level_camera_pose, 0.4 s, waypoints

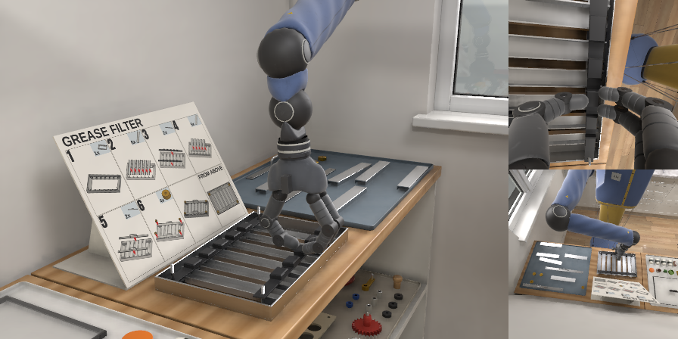R 86 440 987, 9 99 -5, 88 -10 -47, 14, tips 0 -19 159, 15 17 161, -15 18 160. Base. Camera 488, 0 28 96, 100 1 0
R521610497509599495588490453014t500500500i500500500m500500500 B500500500

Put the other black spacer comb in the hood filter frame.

R522610497509599495588490453000t500506497i500495498m500496498
